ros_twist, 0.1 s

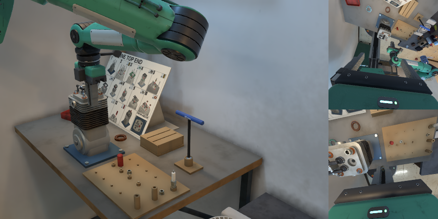R 337 -189 223, 0 0 -100, -23 -97 0, 11. L 604 -60 558, -55 -7 -83, -1 -100 9, 110. Base. Camera -347 -987 610, 74 56 -38, 60 -80 -1

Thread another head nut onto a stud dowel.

right_twist: {linear: {x: 0.069, y: 0.229, z: 0.159}, angular: {x: 0.00, y: 0.00, z: -0.05}}
right_gripper: {position: 0.008}
left_twist: {linear: {x: -0.004, y: 0.000, z: 0.002}, angular: {x: 0.00, y: 0.00, z: 0.00}}
left_gripper: {position: 0.110}
cmd_vel: {linear: {x: 0.000, y: 0.000}, angular: {z: 0.00}}
